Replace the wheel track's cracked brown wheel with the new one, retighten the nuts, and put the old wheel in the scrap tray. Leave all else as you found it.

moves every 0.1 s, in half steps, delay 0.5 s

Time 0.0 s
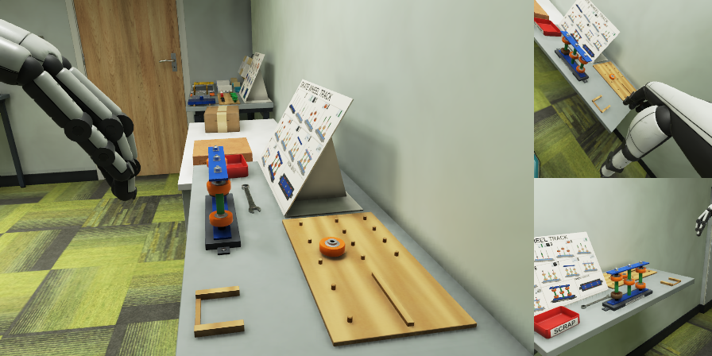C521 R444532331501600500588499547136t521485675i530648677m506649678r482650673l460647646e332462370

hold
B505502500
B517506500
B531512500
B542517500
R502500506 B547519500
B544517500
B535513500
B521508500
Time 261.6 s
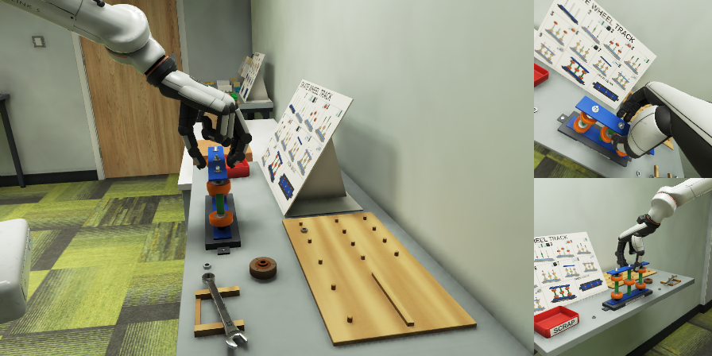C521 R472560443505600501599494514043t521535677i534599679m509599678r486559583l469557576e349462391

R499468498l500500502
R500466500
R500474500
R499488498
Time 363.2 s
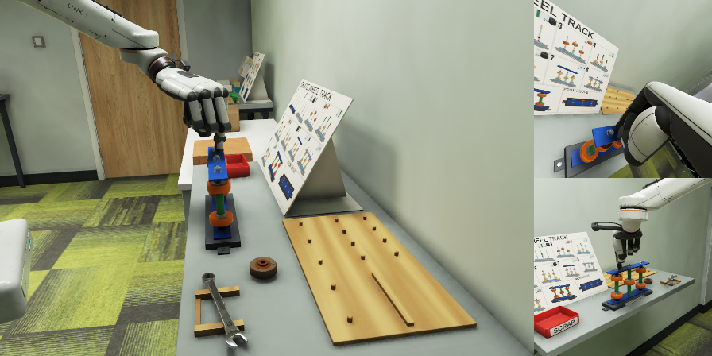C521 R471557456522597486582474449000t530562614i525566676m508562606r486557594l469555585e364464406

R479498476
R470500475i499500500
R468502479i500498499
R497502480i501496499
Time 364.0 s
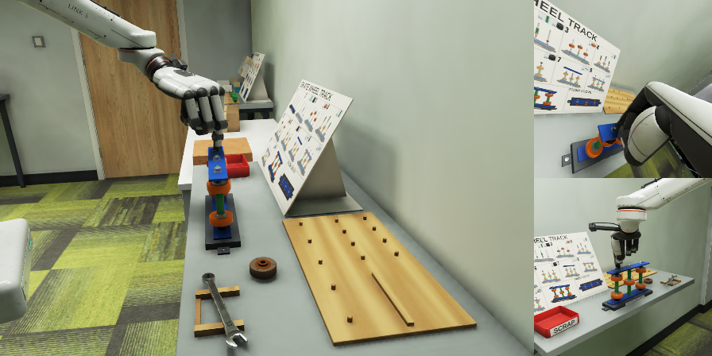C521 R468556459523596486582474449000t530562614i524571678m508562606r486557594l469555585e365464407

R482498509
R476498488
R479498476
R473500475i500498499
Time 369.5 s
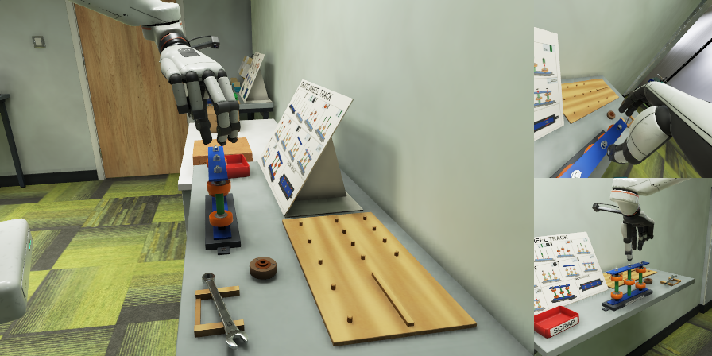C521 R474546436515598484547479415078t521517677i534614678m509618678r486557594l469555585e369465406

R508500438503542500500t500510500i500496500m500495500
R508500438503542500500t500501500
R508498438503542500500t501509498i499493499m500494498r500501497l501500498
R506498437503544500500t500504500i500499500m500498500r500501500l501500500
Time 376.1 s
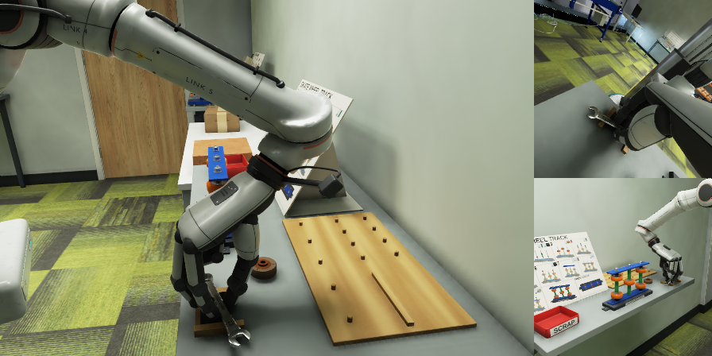C521 R481592366496600498408496462008t521550677i534579679m509580678r486557588l470556579e417490389

Rt501492500r500500503l500500502
Rt501494501i500501500l501500502
Rt501496501
hold
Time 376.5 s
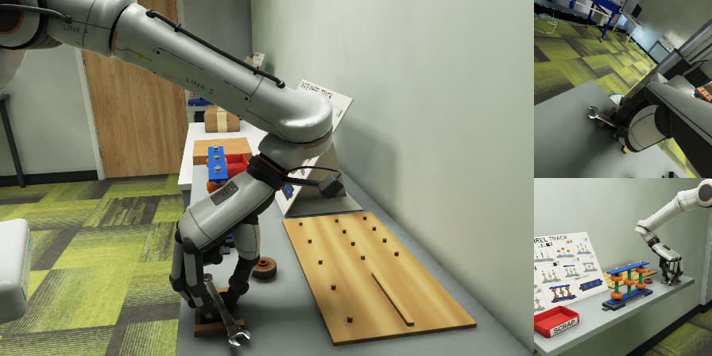C521 R481592366496600498408496462012t521549676i534582679m509583678r486557590l470556581e418490389

hold
hold
Rt500504501i500493500m500494500
hold
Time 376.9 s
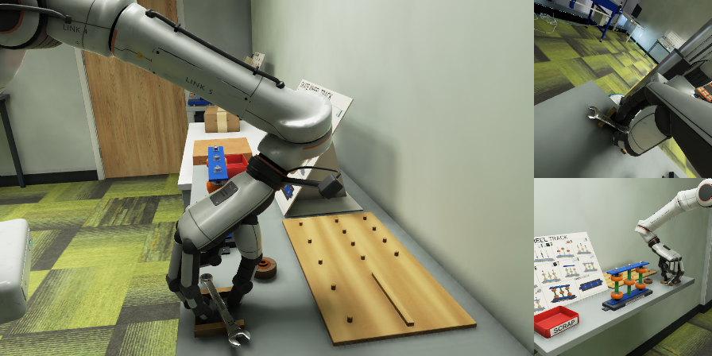C521 R481592366496600498408496462025t521542676i534589679m509588678r486557593l470556584e417490389

Rt500505500i499493499m500494499
Rt500508499i499493499m500494499
Ri500494500m500495500
Rt500503500i500497500m500496500
Rt501509497i499497498m500498498r499500499l500500499
Rt502517494i498493496m499494496r499500496l500500497
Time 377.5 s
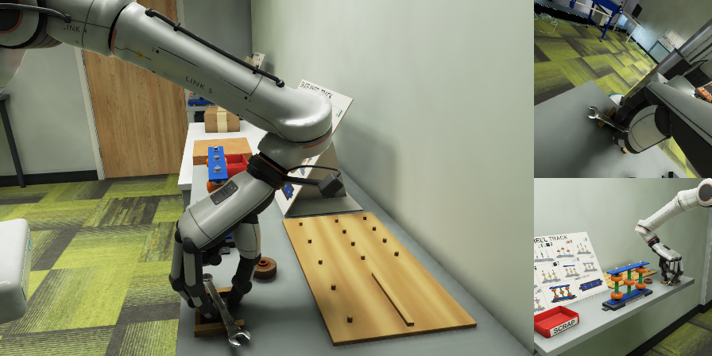C521 R481592366496600498408496462016t521544677i534582678m509582678r486557593l470556584e417490389

Rt503524492i498490496m499491495l501500496
Rt502522493r500500496l501501496
Ri497489496r500500496l501501496
Rr500501496
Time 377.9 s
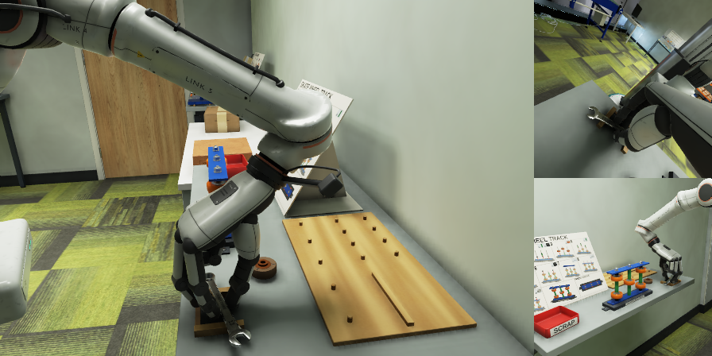C521 R481592366496600498408496462010t521547677i534578679m509579678r486557593l470556584e417490389

Rr500501496l500501497
Rr500501496l500501497
hold
Rr500501497l500501497
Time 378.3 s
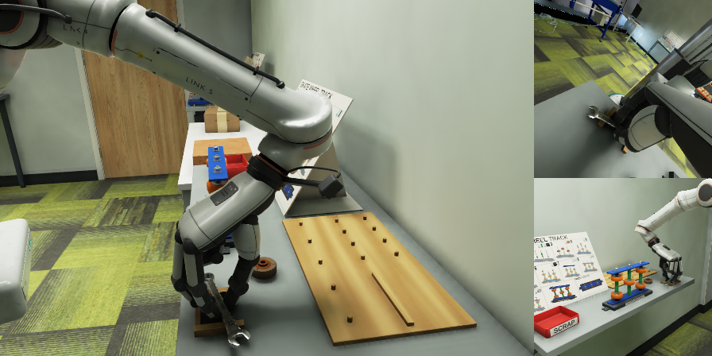C521 R481592366496600498408496462008t521550676i534579678m509579677r486557588l470556579e417490389

hold
Rr500502498l500501498
hold
Rr499502499
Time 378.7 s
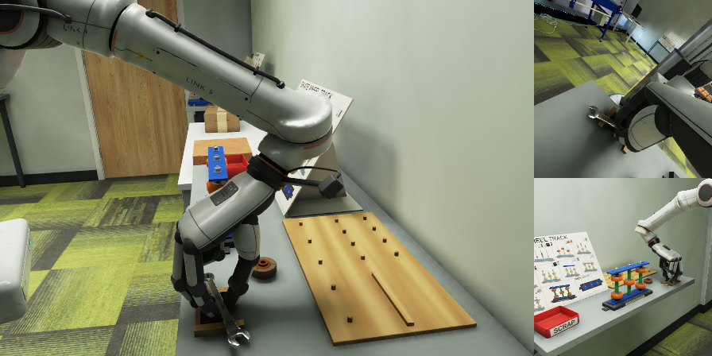C521 R481592366496600498408496462008t521550676i533579678m509579677r486557583l469558575e418490389

hold
R497488500
R498468501
R500446500
R499428498
R497414502
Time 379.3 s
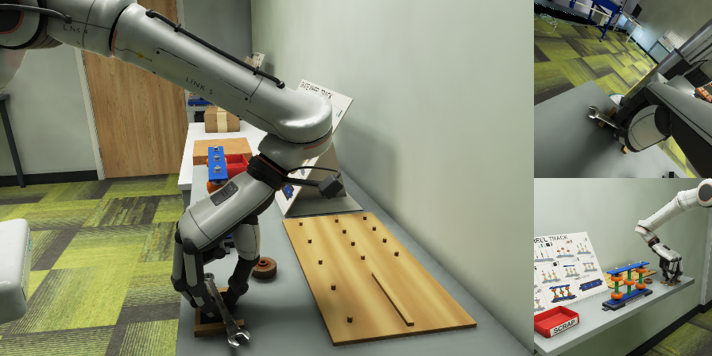C521 R481592366496600498408496462008t521550676i533579678m509579677r486560580l469559572e417490389

R494398512
R485400530498496501500
R474416554498492501500
R462440578498488501500
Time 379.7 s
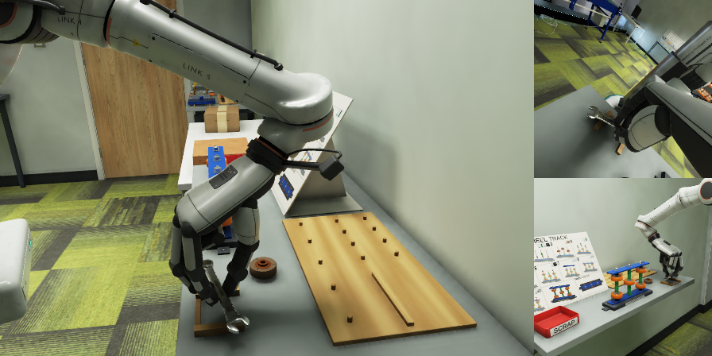C521 R481584366496600498408496462008t521550676i533579678m509579677r486560580l469559572e416488389

R453464595500486503500
R446480603500486503500
R445488604498484501500
R446490606501478502500
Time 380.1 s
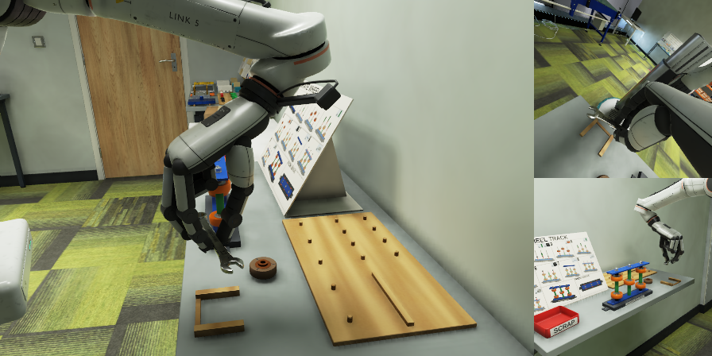C521 R479563371496600498409496460008t521550676i533579678m509579677r486560580l469559572e409483391

R447490605501474502500
R446490606501468502500
R445490604500462503500
R447490605500456503500
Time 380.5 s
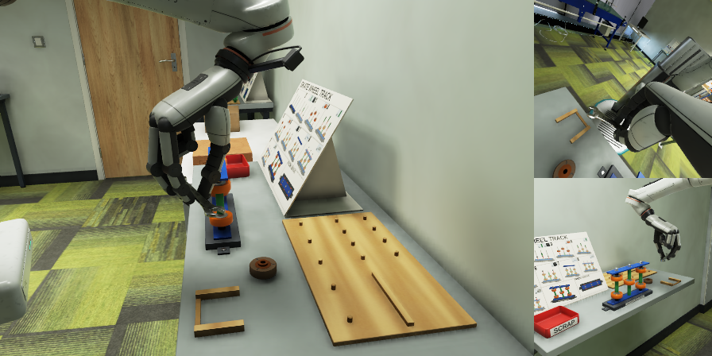C521 R469556392497600497413496450008t521550676i533579678m509579677r486560580l469559572e399475398

R447490605500450500500
R448490602503446500500
R446488603501444502500
R450488598500444500500
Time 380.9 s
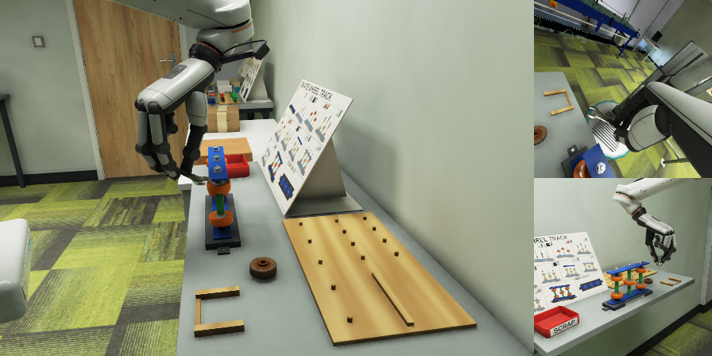C521 R456554418497600495430495429008t521550676i533579678m509579677r486560580l469559572e386470407

R455490586502450499500
R465498566503462500500
R477510546501472502500
R491516525501484502500
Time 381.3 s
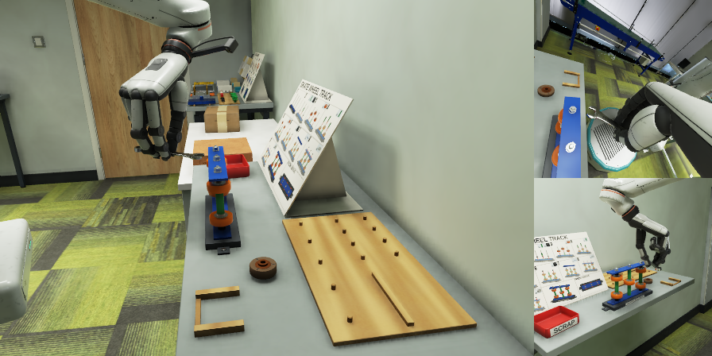C521 R445552441499600494464494407008t521550676i533579678m509579677r486560580l469559572e376468412

R506514511
R521510504
R535508506503500500500
R532504505
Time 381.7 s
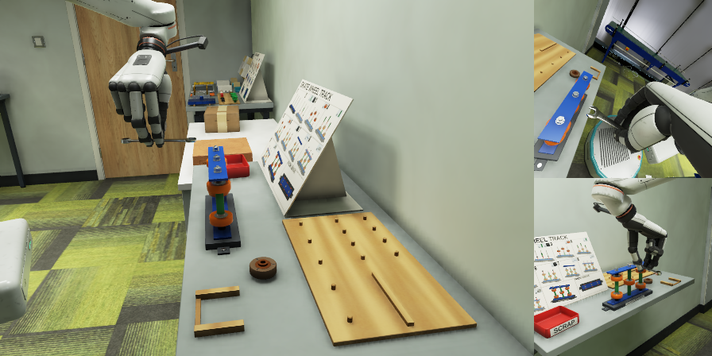C521 R437551456502600493493493401008t521550676i533579678m509579677r486560580l469559572e371467415

R517500502
hold
hold
hold
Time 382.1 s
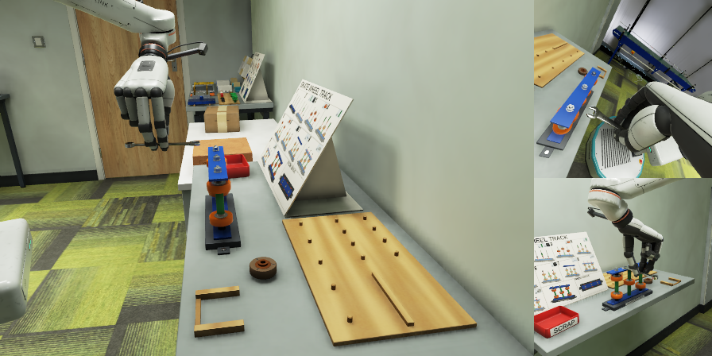C521 R441555460502600493498493400008t521550676i533579678m509579677r486560580l469559572e373469419

hold
hold
hold
R499498496
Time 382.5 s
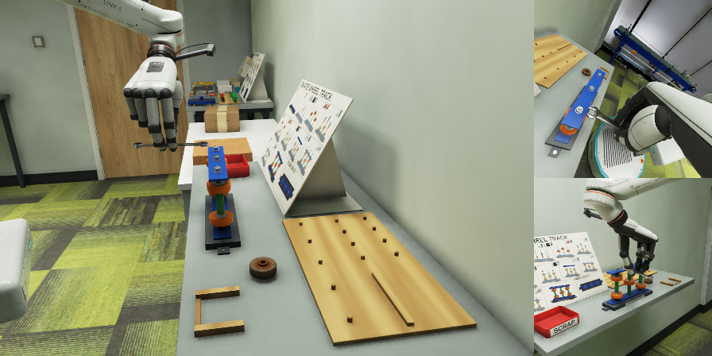C521 R443555460501600494498494400008t521550676i533579678m509579677r486560580l469559572e375469420

R501498494
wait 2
Rt502520493m499490495r500501499
R499500498
R499510493500496500500
R500516484500492500500
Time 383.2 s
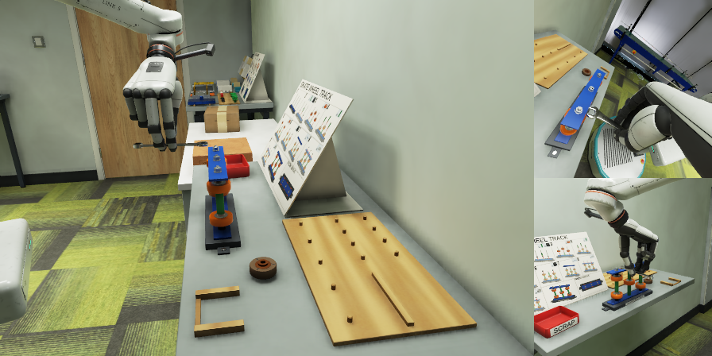C521 R443555460502600494498494400008t521550676i533579678m509579677r486560580l469559572e375469419

R499510473502480499500
R499498463502468499500
R504494456500458500500
R511496456500452500500
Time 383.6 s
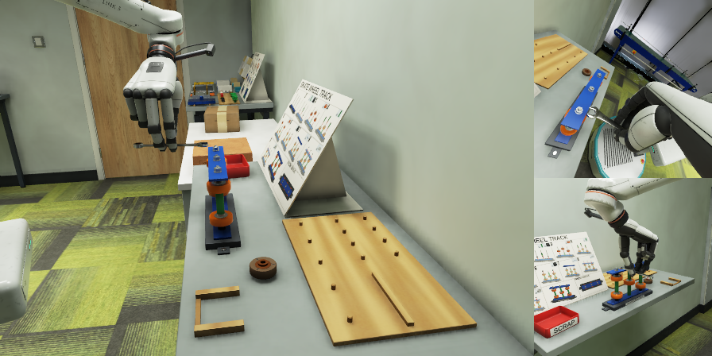C521 R443556460502600494499494400008t521550676i533579678m508579677r486561580l469559572e374469419

R517496456500452500500
R521496456500452500500
R526496459500452500500
R530498464500452497500
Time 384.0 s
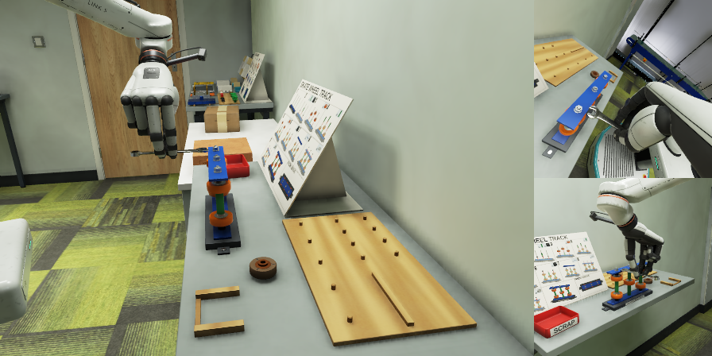C521 R443558454503600495517494402008t521550676i533579678m508579677r486561580l469559572e370467414

R532498470500452497500
R533498474500452497500
R532496483500460497500
R527496492500470497500
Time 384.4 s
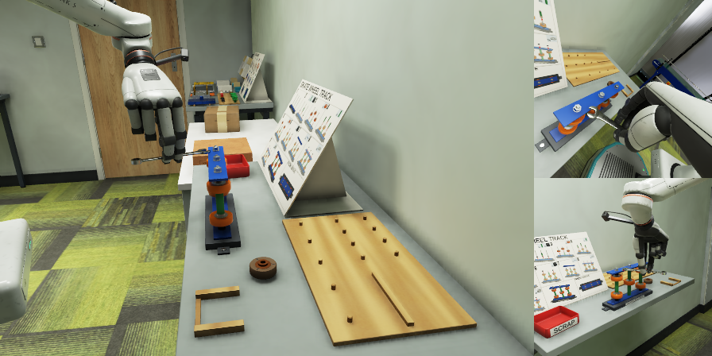C521 R448558445504600496552495415008t521550676i533579678m508579677r486561580l469559572e361463401

R516496498500482497500
R506498498
Rt501520494i498488496
hold
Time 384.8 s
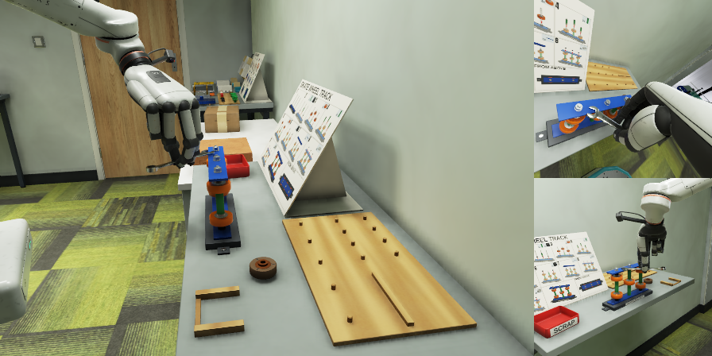C521 R455558439505600498579495439008t521550676i533579678m508579677r486561580l469559572e352462392

hold
R505498513502502499500
R510498525
R509500528
